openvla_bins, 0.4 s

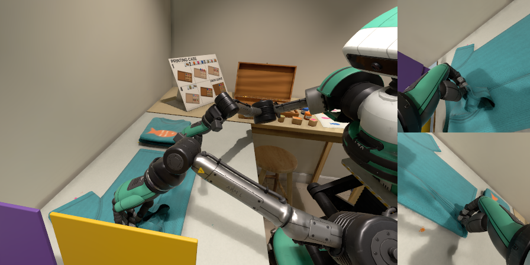R -29 82 718, -5 88 47, -98 -12 13, 0, tips 15 52 119, 24 50 124, 4 58 126, -12 50 122, -28 52 109. L -142 196 476, -5 88 47, 100 8 -4, 0, tips 12 -46 121, 18 -56 125, 4 -55 125, -12 -50 122, -28 -53 109. Base. Camera 438, 5 -88 -47

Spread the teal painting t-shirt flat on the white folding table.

137 129 127 128 128 128 0 128 128 128 128 128 128 128 128 128 128 128 128 128 128 128 136 130 127 128 128 125 0 128 128 128 128 128 128 128 128 128 128 128 128 128 128 128 128 128 128
